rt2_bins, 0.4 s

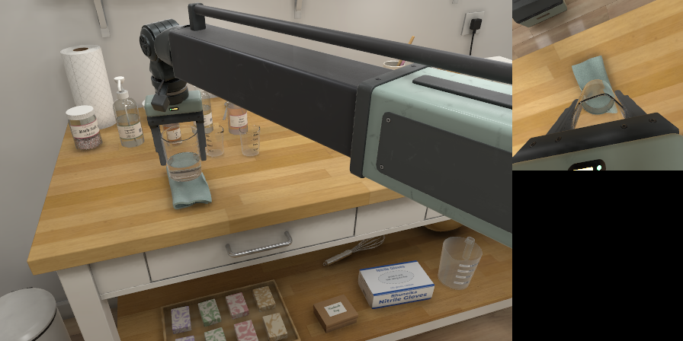R 886 332 985, 10 -2 -99, 12 99 -1, 77. Camera 92 374 1407, 83 -22 -51, -27 -96 -4

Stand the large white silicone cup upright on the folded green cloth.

0 129 128 123 128 128 128 91
